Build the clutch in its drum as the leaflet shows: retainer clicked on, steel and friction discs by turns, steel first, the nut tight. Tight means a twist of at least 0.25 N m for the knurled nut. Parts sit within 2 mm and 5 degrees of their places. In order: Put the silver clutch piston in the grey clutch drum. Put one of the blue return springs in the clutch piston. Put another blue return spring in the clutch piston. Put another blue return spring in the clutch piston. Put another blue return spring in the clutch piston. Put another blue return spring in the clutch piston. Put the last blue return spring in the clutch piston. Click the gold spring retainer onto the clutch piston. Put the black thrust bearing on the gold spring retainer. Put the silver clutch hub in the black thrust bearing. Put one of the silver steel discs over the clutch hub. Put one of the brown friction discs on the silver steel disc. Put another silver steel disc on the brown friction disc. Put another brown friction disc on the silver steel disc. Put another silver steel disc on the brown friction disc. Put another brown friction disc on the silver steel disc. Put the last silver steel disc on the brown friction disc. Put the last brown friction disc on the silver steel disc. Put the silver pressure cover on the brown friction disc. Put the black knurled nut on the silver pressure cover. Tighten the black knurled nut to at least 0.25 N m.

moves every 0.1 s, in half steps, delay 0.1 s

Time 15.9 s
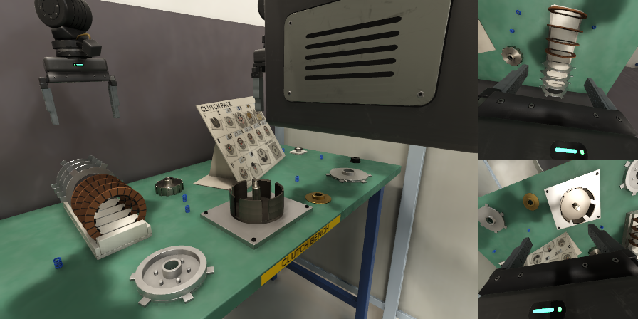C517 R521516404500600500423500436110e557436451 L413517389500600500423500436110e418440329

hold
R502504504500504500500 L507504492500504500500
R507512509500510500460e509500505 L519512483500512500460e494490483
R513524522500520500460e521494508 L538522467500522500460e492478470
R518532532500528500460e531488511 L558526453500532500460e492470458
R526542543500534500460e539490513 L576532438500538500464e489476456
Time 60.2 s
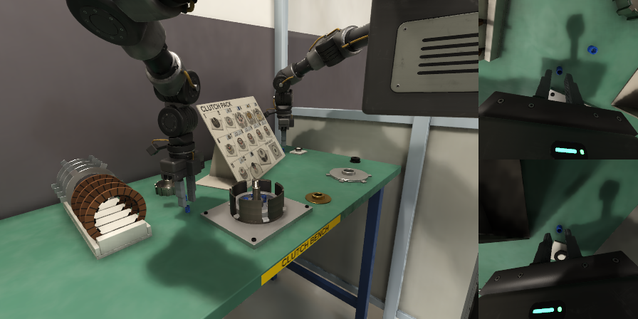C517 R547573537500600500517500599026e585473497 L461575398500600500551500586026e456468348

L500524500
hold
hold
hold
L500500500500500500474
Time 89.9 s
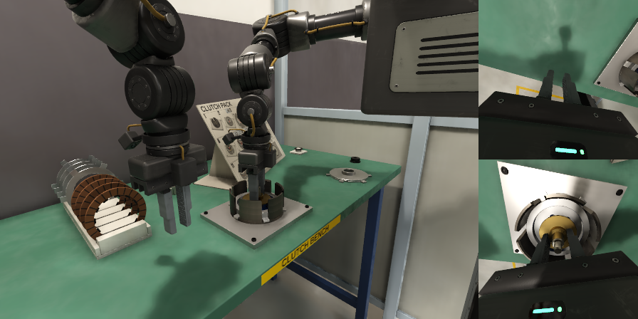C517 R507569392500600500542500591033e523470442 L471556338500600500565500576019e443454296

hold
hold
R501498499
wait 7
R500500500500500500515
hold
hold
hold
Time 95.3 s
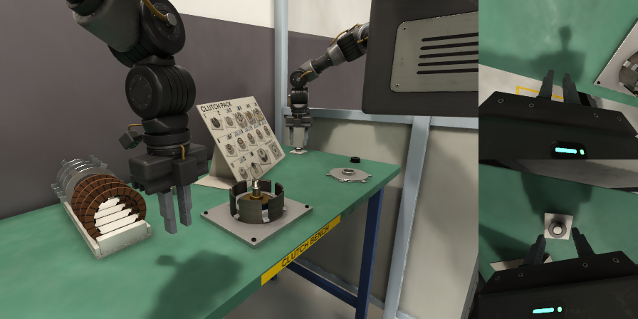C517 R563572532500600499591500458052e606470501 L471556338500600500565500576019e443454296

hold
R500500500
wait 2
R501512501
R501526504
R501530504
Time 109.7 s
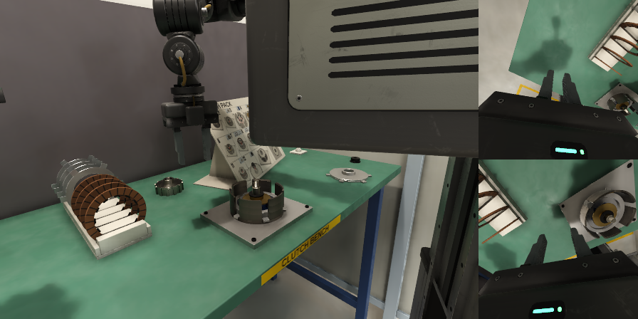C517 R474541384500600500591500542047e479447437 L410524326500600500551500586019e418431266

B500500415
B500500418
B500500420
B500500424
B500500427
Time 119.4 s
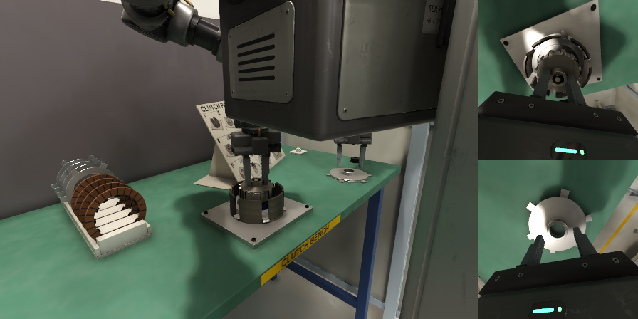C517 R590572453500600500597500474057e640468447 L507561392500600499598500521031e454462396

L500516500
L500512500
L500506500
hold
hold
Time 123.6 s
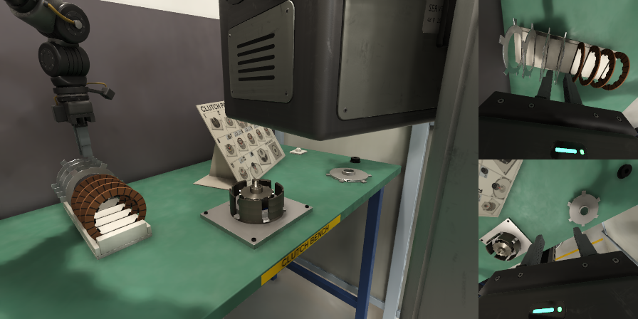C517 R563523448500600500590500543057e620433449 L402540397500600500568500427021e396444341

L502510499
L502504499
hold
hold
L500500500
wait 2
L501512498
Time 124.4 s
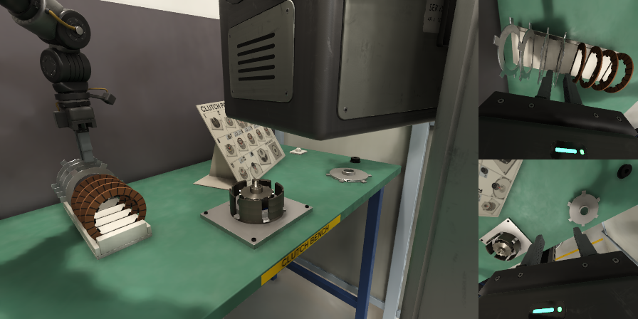C517 R563524448500600500590500543057e620433449 L403542396500600500568500427021e396446341

L501526498
L501532498
L499530498
L499526498
L501522498
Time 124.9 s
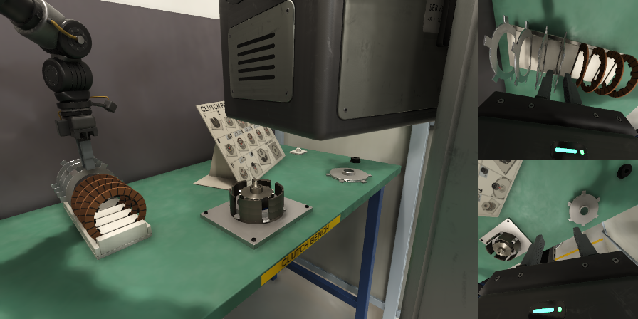C517 R563524448500600500590500543057e620433449 L403547396500600500568500427021e396450342

L501512498
L500504500
hold
hold
L500500500500500500478
hold
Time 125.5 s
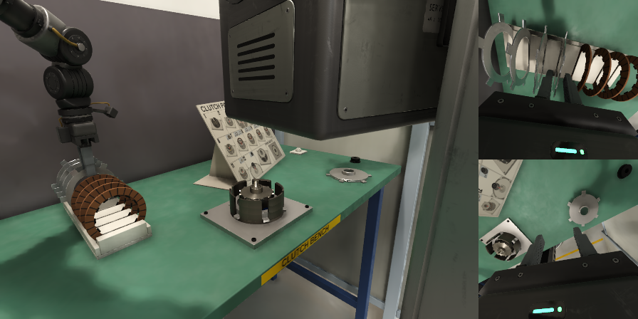C517 R563524448500600500590500543057e620433449 L402551396500600500568500427021e396452342

hold
hold
hold
hold
L502488499
L501468498
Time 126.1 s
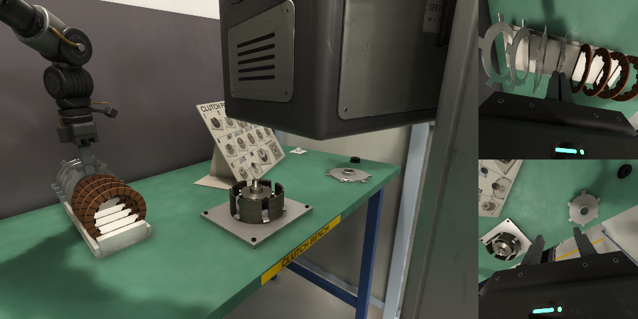C517 R563524448500600500590500543057e620433449 L402551396500600500569500427002e396452342

L502446501500498500500
L506432500501496498500
L512416503502490492500
L517400507505484483500
L527392514505476476500
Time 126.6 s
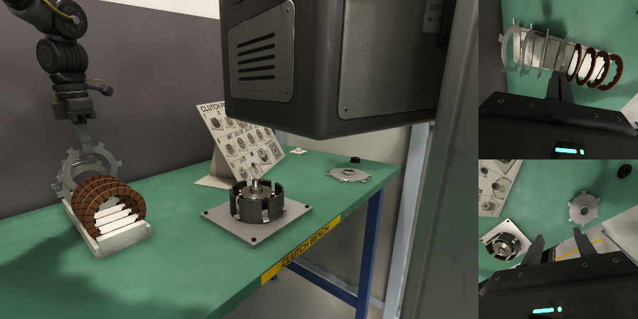C517 R563524448500600500590500543057e620433449 L404534396504600501572498431002e395445339

L537392517506472473500
L552398522506470473500e504466480
L563404527506472473500e505470485
L573414534506472473500e505478491
L579422544507470471500
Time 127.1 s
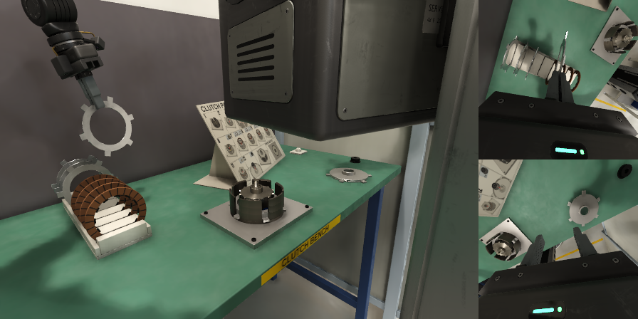C517 R563523448500600500590500543057e620433449 L416508402525596511585483449002e396436333

L584436548507470471500
L590442549507470471500
L596454549507472471500
L603464553508472471500
L608476557508470471500
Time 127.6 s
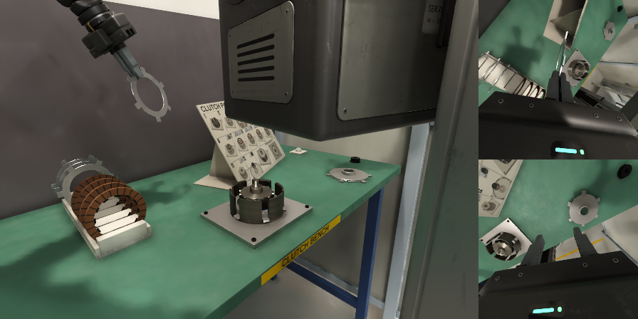C517 R563523448500600500590500543057e620433449 L439494414544587524588463471002e396436334

L610488557508470471500e502532530
L609506553507472471500e502540534
L608522544508472471500e502550534
L604540530508470471500e500564529
L598554514508470471500e496574522
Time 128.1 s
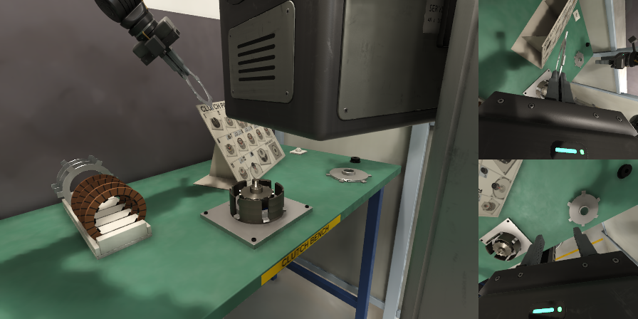C517 R563524448500600500590500543057e620433449 L466494427554573542582444490002e397445342

L587568494507470471500e494584513
L573574478508470471500e492594500
L563580462508470471500e491604487
L556582445508470471500e495614476
L548580435507472471500
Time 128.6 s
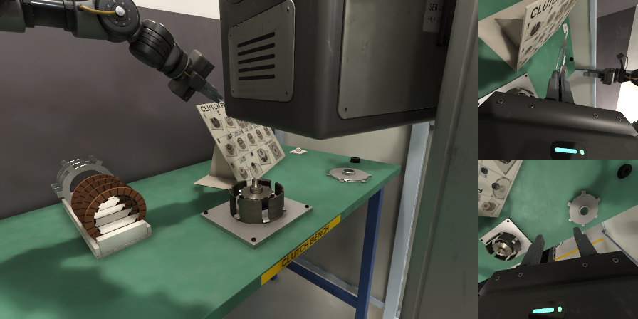C517 R563524448500600500590500543057e620433449 L486512423556555561566425506002e396466345

L542578429507472471500
L538570428506472473500
L531558430507474475500e525648414
L526550435507476475500e540646399
L521548437507476477500
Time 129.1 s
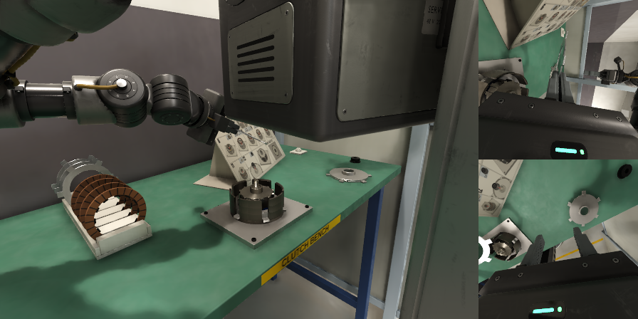C517 R563523448500600500590500543057e620433449 L496529406551539577544412515002e398501330

L521546437505474476500
L521546437507474475500
L521544437508472473500
L519544441508470473500
L519544443508470473500
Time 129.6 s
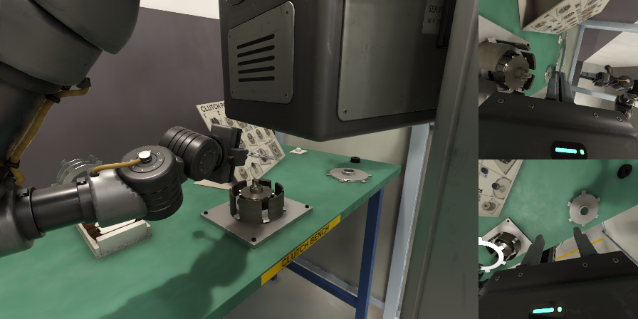C517 R563523448500600500590500543057e620433449 L500541390539525589520404519002e417533299

L516548453508476479500
L512550466505486489500e539512453
L508548481e511502483
L502540492
L501528498
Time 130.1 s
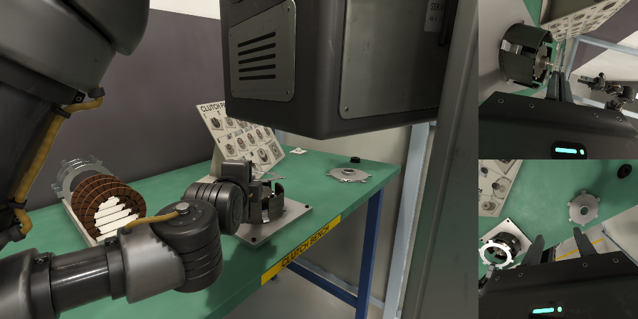C517 R563523448500600500590500543057e620433449 L503553381528518594505402517002e432541281

hold
L502504499
L502500501
hold
hold
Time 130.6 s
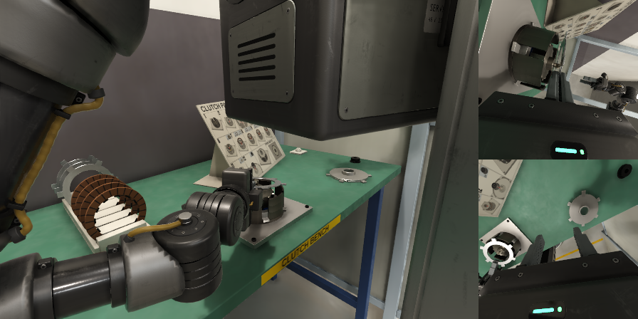C517 R563523448500600500590500543057e620433449 L503556380528518594505402517002e432542281

hold
hold
L500508500
L502518501
L502522501
L500518500500498500514
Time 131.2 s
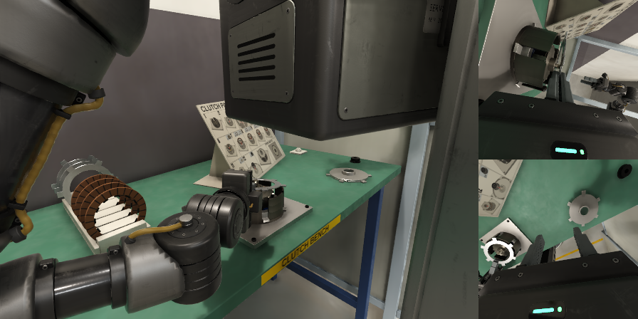C517 R563523448500600500590500543057e620433449 L503558381528518594505402517002e432542281

L501512498500500500506
L499502498
L497500489
L495496482
L492494471
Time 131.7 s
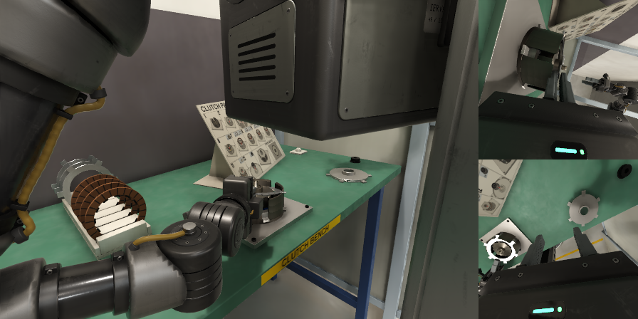C517 R563524448500600500590500543057e620433449 L503560380528517594505401516006e432542280

L491494468
L494496471
L495496482
L497498491
hold
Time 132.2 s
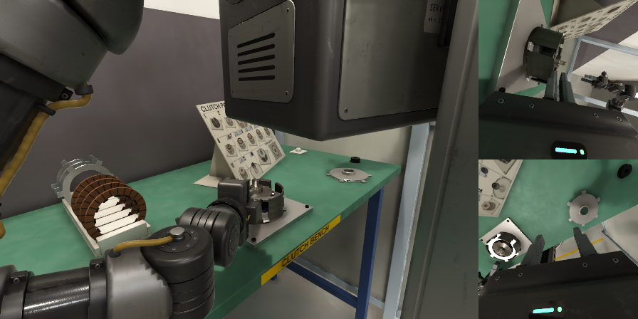C517 R563523447500600500590500543057e620433449 L502559374528517594505402516006e430538275

hold
hold
L488498513500500500494
L476498526
L463500535
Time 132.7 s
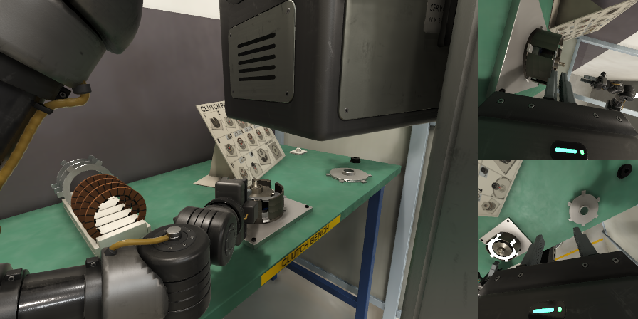C517 R563523447500600500590500543057e620433449 L500559375528517594505401516006e430538275

L459502534
L469506522
L484510512
L495514503
L500514500
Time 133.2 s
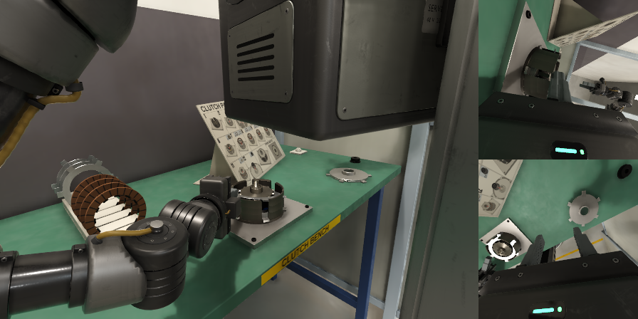C517 R563524448500600500590500543057e620433449 L493560381528517594505401516000e424535280

L500516500
L500520500e498502508
L499508502498500499500e497502510
hold
L502484494
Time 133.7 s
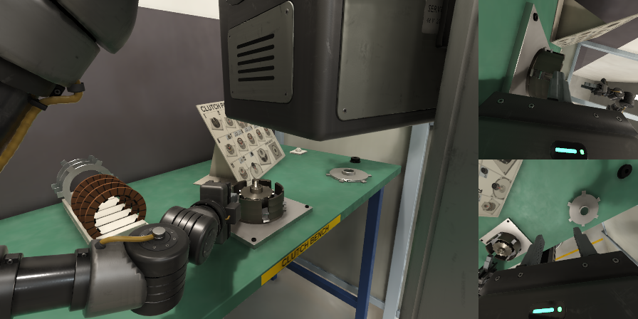C517 R563524448500600500590500543057e620433449 L493563381528517594505402517000e424536281

L501472490
L501470484
L500478479
L500488485
L500496494
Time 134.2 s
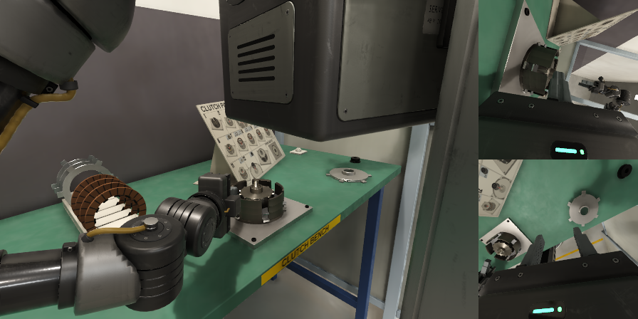C517 R563524448500600500590500543057e620433449 L493558377528518594505402517000e423534278

hold
hold
L499482496
L497466497498500499500
L489464522492496498500
L482470555487490496522
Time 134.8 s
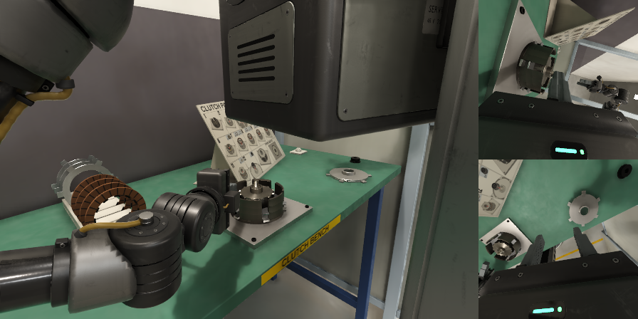C517 R563524448500600500590500543057e620433449 L493554377528518594505402518000e422533277

L475476586483488495500
L470484602482490497500e488514597
L462492608484490497500e472496609
L454496605484490497500
L449496602485490495500
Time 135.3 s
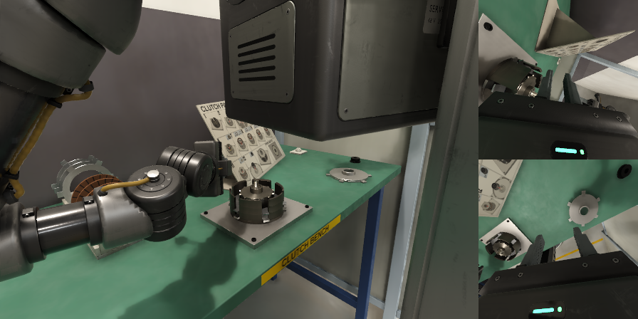C517 R563524448500600500590500543057e620433449 L486549397521530593500405531022e420536296

L448496599483490495500
L443498596478490496500
L437500592476488495500
L429500573473484494500
L425496549469482493500
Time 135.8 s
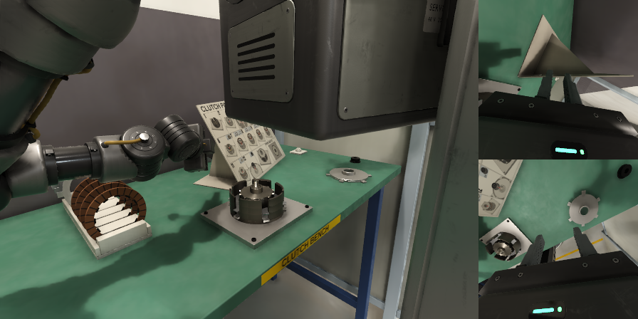C517 R563524448500600500590500543057e620433449 L472548423514544589492411545022e408521322

L427490516465480492500e456390566
L432490490465480492500e465394556
L437490465465480492500
L441486445463480491500
L447484426463480491500
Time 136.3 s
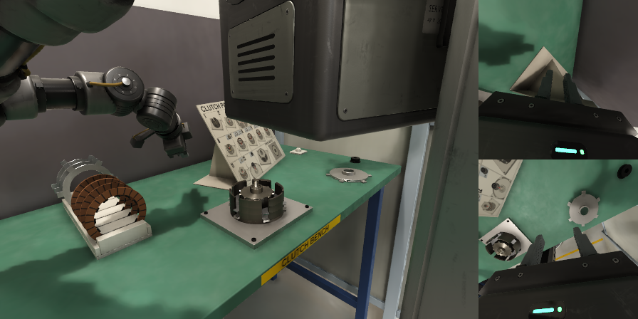C517 R563524448500600500590500543057e620433449 L454546427503566575478427564022e398497336

L450482414462478493500
L457484406462480493500e482414503
L461482399463480491500e483398493
L466484394463480491500e482390484
L471484393463480491500e489392482
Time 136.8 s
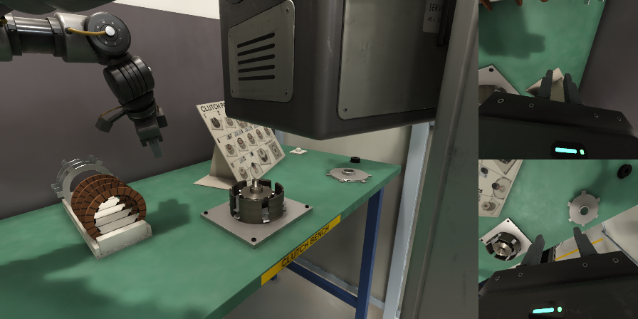C517 R563524448500600500590500543057e620433449 L442541406497585553460450577022e393475337

L477484400463480491500e495404480
L483488403463480491500e499420481
L486492406463480491500e500430479
L489496411463480491500e499446481
L492502421465482490500e504464487
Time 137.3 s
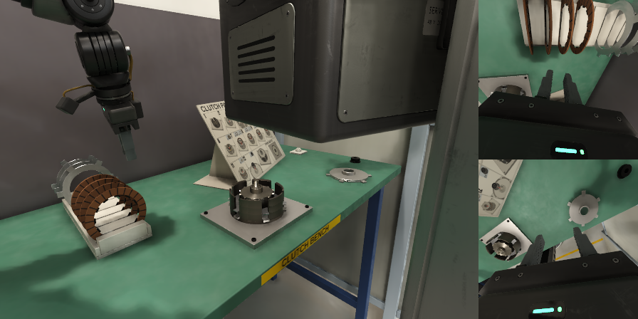C517 R563523448500600500590500543057e620433449 L435536382495597525443477579022e391452331

L493506431467484490500e506470493
L495522446473488492500e499490496
L497534460481492494500
L500540477490496497500
L501534490
